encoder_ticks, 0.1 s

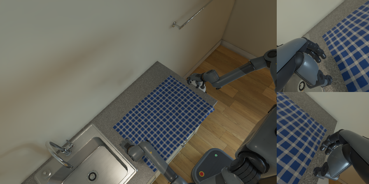R joints 66 70 -92 112 35 -49 83, 601 -199 996, -1 0 -100, 100 0 -1, 46, tips 17 15 123, 26 78 124, 6 78 124, -15 78 121. L joints 15 47 -3 88 45 -63 6, 617 466 997, 1 -2 -100, -100 0 -1, 46, tips 17 -15 123, 26 -78 125, 6 -78 125, -15 -78 121. Torso joints 782. Camera 250 567 2276, 42 -30 -86, -71 -70 -11
2803,2848,1001,3324,2451,1493,2998,46,17,15,123,26,78,124,6,78,124,-15,78,121,2214,2585,2019,3049,2563,1326,2111,46,17,-15,123,26,-78,125,6,-78,125,-15,-78,121,782

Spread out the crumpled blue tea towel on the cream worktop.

2800,2839,1001,3316,2446,1493,3001,47,17,15,123,26,78,124,6,78,124,-15,78,121,2216,2580,2014,3046,2557,1330,2114,46,16,-15,123,26,-78,125,6,-79,124,-15,-77,121,782
